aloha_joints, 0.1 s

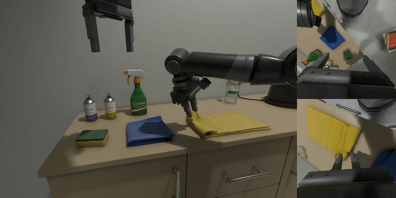R joints 16 -2 81 -25 -105 18, 462 -278 73, -13 -39 -91, 28 87 -41, 26. L joints 58 -19 61 -5 -116 26, 598 -42 309, 0 0 -100, 0 100 0, 110. Torso joints 884. Camera 299 244 286, 55 -79 -29, -83 -56 -4
[1.013, -0.340, 1.058, -0.090, -2.025, 0.457, 1.00, 0.272, -0.038, 1.422, -0.436, -1.827, 0.306, 0.23, 0.884]

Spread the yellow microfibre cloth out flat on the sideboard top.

[1.013, -0.340, 1.058, -0.090, -2.024, 0.457, 1.00, 0.238, 0.001, 1.497, -0.358, -1.824, 0.147, 0.23, 0.884]
